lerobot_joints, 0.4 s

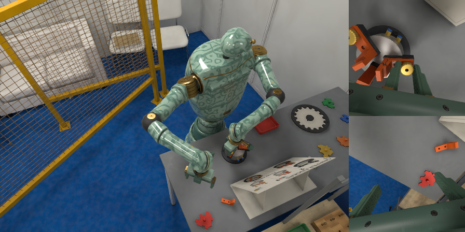R joints 118 68 -109 91 -118 110 -140, 475 -441 1056, -1 0 -100, 81 59 0, 110. L joints 92 -18 -96 68 -124 101 66, 397 -170 953, 0 -1 -100, 19 -98 1, 25. Torso joints 339. Base. Camera 806 -713 2093, -55 28 -79, 51 86 -5
{"right_j1.pos": 117.7, "right_j2.pos": 68.2, "right_j3.pos": -109.0, "right_j4.pos": 91.4, "right_j5.pos": -117.8, "right_j6.pos": 110.3, "right_j7.pos": -140.0, "right_grip.pos": 100, "left_j1.pos": 92.1, "left_j2.pos": -18.2, "left_j3.pos": -95.8, "left_j4.pos": 67.6, "left_j5.pos": -123.5, "left_j6.pos": 100.9, "left_j7.pos": 66.0, "left_grip.pos": 22, "t1.pos": 338.9, "forward.pos": 0.0, "left.pos": 0.0, "turn_left.pos": 0.0}

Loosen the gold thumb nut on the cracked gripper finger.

{"right_j1.pos": 117.8, "right_j2.pos": 68.3, "right_j3.pos": -109.0, "right_j4.pos": 91.4, "right_j5.pos": -117.9, "right_j6.pos": 110.4, "right_j7.pos": -140.1, "right_grip.pos": 100, "left_j1.pos": 88.4, "left_j2.pos": -18.2, "left_j3.pos": -90.9, "left_j4.pos": 66.8, "left_j5.pos": -131.2, "left_j6.pos": 106.8, "left_j7.pos": 112.4, "left_grip.pos": 19, "t1.pos": 338.0, "forward.pos": 0.1, "left.pos": 0.0, "turn_left.pos": 0.0}
